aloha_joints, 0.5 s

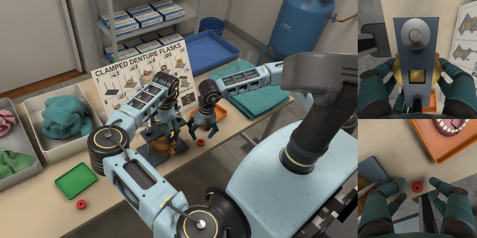R joints 83 44 -101 108 -100 77 4, 437 -149 53, 0 0 -100, -47 -88 0, 45, tips 19 -31 131, 19 31 131, -19 31 131, -19 -31 131. L joints 89 13 -95 80 -90 84 63, 491 -1 120, 0 0 -100, 100 -7 0, 78, tips 20 46 131, 19 -48 131, -19 -47 132, -19 46 132. Torso joints 732. Base. Camera -21 401 900, 50 -46 -74, -62 -78 7
[1.550, 0.220, -1.660, 1.395, -1.575, 1.471, 1.107, 0.70, 0.020, 0.046, 0.131, 0.019, -0.048, 0.131, -0.019, -0.047, 0.132, -0.019, 0.046, 0.132, 1.450, 0.767, -1.756, 1.885, -1.743, 1.339, 0.065, 0.41, 0.019, -0.031, 0.131, 0.019, 0.031, 0.131, -0.019, 0.031, 0.131, -0.019, -0.031, 0.131, 0.732, 0.000, 0.000, 0.000]

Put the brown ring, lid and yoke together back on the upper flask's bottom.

[1.547, 0.221, -1.660, 1.391, -1.576, 1.469, 1.103, 0.74, 0.020, 0.049, 0.131, 0.019, -0.051, 0.132, -0.019, -0.050, 0.132, -0.019, 0.049, 0.132, 1.449, 0.766, -1.757, 1.884, -1.743, 1.339, 0.065, 0.41, 0.019, -0.032, 0.131, 0.019, 0.031, 0.131, -0.019, 0.031, 0.131, -0.019, -0.031, 0.131, 0.732, 0.000, 0.000, 0.000]
